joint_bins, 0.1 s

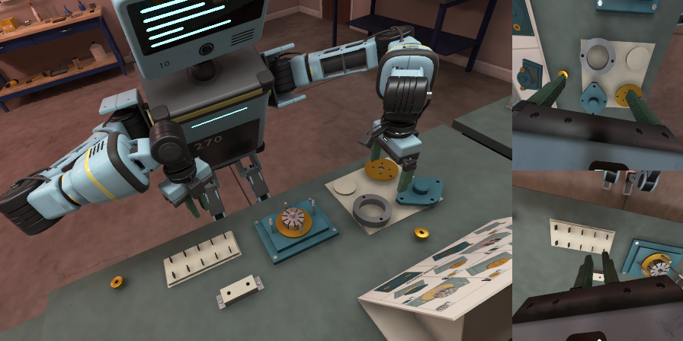R joints 126 40 -79 125 -76 100 -117, 385 -145 168, 0 0 -100, -41 91 0, 18. L joints 139 56 -101 101 102 -94 125, 506 317 162, 0 0 -100, -98 18 0, 110. Torso joints 384. Base. Camera 883 -104 676, -72 18 -67, 37 91 -16

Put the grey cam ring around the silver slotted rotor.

128 133 129 130 129 129 127 41 128 128 128 128 128 128 128 255 128 128 128 128
